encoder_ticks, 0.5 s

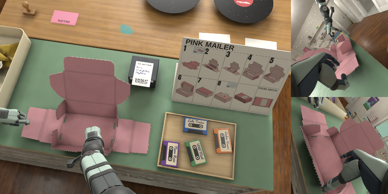R joints 154 2 26 125 15 2 0, 460 -72 96, -5 -1 -100, 96 26 -5, 62, tips 13 -11 103, 13 90 104, 5 37 62, -8 34 55. L joints 117 45 34 77 -2 -62 -103, 532 219 64, 0 -29 -96, -1 96 -29, 18, tips 14 -18 91, 14 -61 92, 5 -36 62, -8 -34 56. Torso joints 618. Base. Camera 224 -263 1100, 38 0 -92, 1 -100 1
3805,2074,2349,3468,2220,2076,2046,62,13,-11,103,13,90,104,5,37,62,-8,34,55,3382,2559,2439,2930,2028,1347,875,18,14,-18,91,14,-61,92,5,-36,62,-8,-34,56,618,0,0,2048

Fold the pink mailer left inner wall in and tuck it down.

3743,2027,2355,3535,2234,2207,2111,62,13,-10,104,12,90,103,5,37,62,-8,34,55,3281,2530,2479,2837,1984,1315,870,18,14,-18,91,13,-61,92,5,-36,62,-8,-34,56,618,0,0,2048
